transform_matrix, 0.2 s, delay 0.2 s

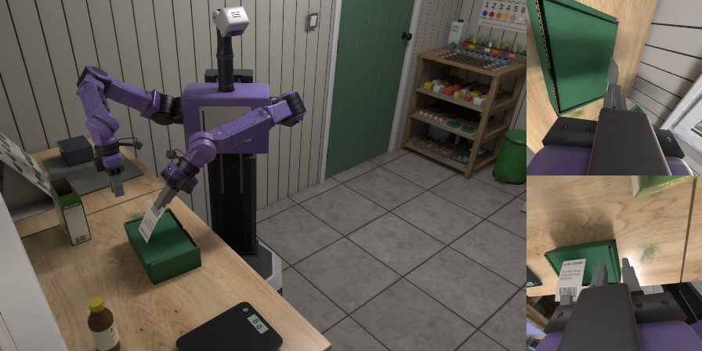R 547 -303 186, 12 7 -99, -84 -53 -14, 28. L 617 -158 182, 38 -60 -71, 38 -59 71, 0. Base. Camera 1636 138 904, -85 0 -52, 0 100 1
right matrix: 0.537 -0.836 0.117 0.547 -0.844 -0.532 0.072 -0.303 0.002 -0.137 -0.991 0.186; gripper: 0.028
left matrix: 0.843 0.382 0.379 0.617 0.538 -0.593 -0.600 -0.158 -0.004 0.709 -0.705 0.182; gripper: 0.000
base: 0.000 0.000 0.000

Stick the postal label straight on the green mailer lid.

right matrix: 0.537 -0.836 0.116 0.548 -0.844 -0.532 0.073 -0.303 0.001 -0.137 -0.991 0.185
left matrix: 0.842 0.381 0.381 0.621 0.539 -0.592 -0.600 -0.164 -0.003 0.710 -0.704 0.161
